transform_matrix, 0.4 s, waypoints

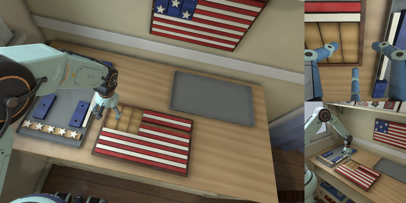R 471 -146 914, -5 2 -100, 56 83 -1, 79, tips 0 -48 147, 41 24 147, -41 24 147. Base. Camera 160 -308 1647, 47 -3 -88, 14 -99 10
matrix: -0.824 0.564 -0.051 0.471 0.564 0.825 0.019 -0.146 0.053 -0.013 -0.999 0.914; gripper: 0.079; thumb: 0.000 -0.048 0.147; index: 0.041 0.024 0.147; middle: -0.041 0.024 0.147
base: 0.000 0.000 0.000

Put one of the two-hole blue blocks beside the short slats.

matrix: -0.989 0.146 -0.007 0.459 0.146 0.989 0.000 -0.021 0.007 -0.001 -1.000 0.913; gripper: 0.080; index: 0.041 0.023 0.147; middle: -0.041 0.023 0.147
